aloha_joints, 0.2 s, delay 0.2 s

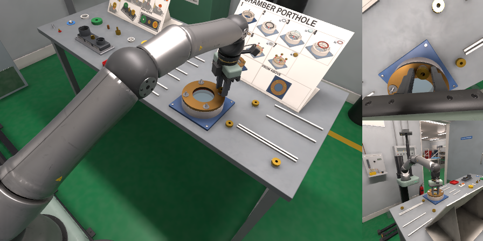R joints 6 58 6 45 -5 77 -152, 741 -43 78, 0 0 -100, -50 -87 0, 34. Torso joints 506. Base. Camera 174 -328 621, 50 41 -76, 66 -75 2
[0.102, 1.017, 0.107, 0.780, -0.094, 1.349, -2.648, 0.31, 0.506, 0.000, 0.000, 0.000]

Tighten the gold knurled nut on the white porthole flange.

[0.076, 1.022, 0.040, 0.769, -0.035, 1.353, -2.257, 0.07, 0.506, 0.000, 0.000, 0.000]
